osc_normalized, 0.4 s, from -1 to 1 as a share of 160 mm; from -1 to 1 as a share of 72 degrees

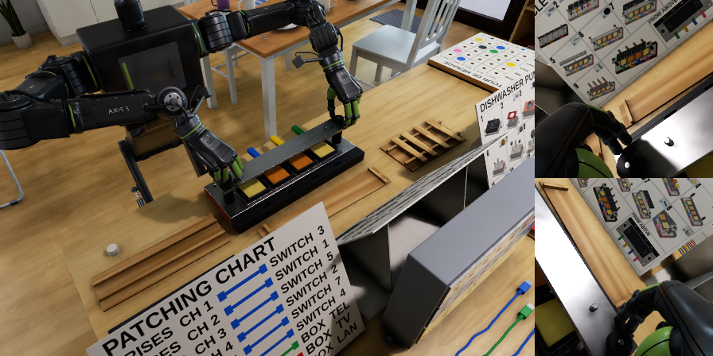R 451 21 121, 0 -1 -100, 87 50 -1, 40, tips 15 19 124, 24 74 125, 6 74 126, -10 40 65, -22 39 58. L 426 403 121, 0 -1 -100, -100 -6 0, 42, tips 15 -19 125, 23 -78 125, 6 -75 125, -10 -39 64, -22 -40 58. Base. Camera 1068 -205 767, -61 34 -71, 53 85 -5

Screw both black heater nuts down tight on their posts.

[0.006, -0.001, -0.001, -0.002, -0.001, 0.466, 0.17, 0.000, 0.000, 0.000, 0.000, 0.000, 0.000, 0.000, 0.000, 0.000, 0.000, 0.000, 0.000, -0.001, 0.000, 0.006, 0.000, 0.003, 0.007, 0.000, -0.001, 0.470, 0.15, 0.000, 0.000, 0.000, 0.000, 0.019, -0.001, 0.000, 0.000, 0.000, 0.000, -0.006, 0.004, 0.000, 0.000, 0.000, 0.000, 0.000, 0.000]
